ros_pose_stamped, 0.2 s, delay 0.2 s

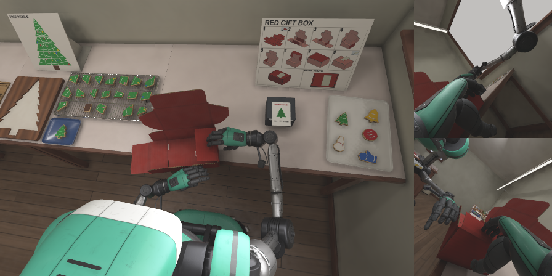R 462 -107 878, -1 63 -78, -2 78 63, 69, tips 15 5 124, 21 89 125, 3 90 125, -12 88 121, -26 85 110. L 321 -44 816, 31 -70 -64, -26 59 -77, 80, tips 15 0 124, 21 -94 125, 4 -94 125, -12 -95 122, -28 -95 106. Base. Camera 149 -210 1764, 36 16 -92, 13 -98 -12
right_pose: {position: {x: 0.4616, y: -0.1068, z: 0.8784}, orientation: {x: 0.010, y: -0.943, z: -0.334, w: 0.001}}
right_gripper: {position: 0.0689}
right_thumb: {thumb_x: 0.0151, thumb_y: 0.0054, thumb_z: 0.1244}
right_index: {index_x: 0.0212, index_y: 0.0888, index_z: 0.1251}
right_middle: {middle_x: 0.0031, middle_y: 0.0896, middle_z: 0.1249}
right_ring: {ring_x: -0.0122, ring_y: 0.0876, ring_z: 0.1213}
right_little: {little_x: -0.0264, little_y: 0.0847, little_z: 0.1104}
left_pose: {position: {x: 0.3206, y: -0.0441, z: 0.8163}, orientation: {x: -0.185, y: 0.887, z: -0.414, w: 0.088}}
left_gripper: {position: 0.0797}
left_thumb: {thumb_x: 0.0147, thumb_y: 0.0003, thumb_z: 0.1243}
left_index: {index_x: 0.0208, index_y: -0.0944, index_z: 0.1255}
left_middle: {middle_x: 0.0039, middle_y: -0.0944, middle_z: 0.1252}
left_ring: {ring_x: -0.0121, ring_y: -0.0951, ring_z: 0.1220}
left_little: {little_x: -0.0281, little_y: -0.0954, little_z: 0.1063}
base: {forward: 0.0000, left: 0.0000, turn_left: 0.000}

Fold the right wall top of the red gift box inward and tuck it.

right_pose: {position: {x: 0.4608, y: -0.0932, z: 0.8755}, orientation: {x: 0.049, y: -0.962, z: -0.268, w: 0.010}}
right_gripper: {position: 0.0588}
right_thumb: {thumb_x: 0.0152, thumb_y: 0.0141, thumb_z: 0.1244}
right_index: {index_x: 0.0211, index_y: 0.0827, index_z: 0.1251}
right_middle: {middle_x: 0.0037, middle_y: 0.0865, middle_z: 0.1247}
right_ring: {ring_x: -0.0122, ring_y: 0.0823, ring_z: 0.1213}
right_little: {little_x: -0.0276, little_y: 0.0844, little_z: 0.1089}
left_pose: {position: {x: 0.3210, y: -0.0440, z: 0.8163}, orientation: {x: -0.185, y: 0.887, z: -0.414, w: 0.087}}
left_thumb: {thumb_x: 0.0147, thumb_y: -0.0003, thumb_z: 0.1247}
left_index: {index_x: 0.0213, index_y: -0.0940, index_z: 0.1255}
left_middle: {middle_x: 0.0039, middle_y: -0.0945, middle_z: 0.1252}
left_ring: {ring_x: -0.0121, ring_y: -0.0952, ring_z: 0.1220}
left_little: {little_x: -0.0268, little_y: -0.0897, little_z: 0.1081}
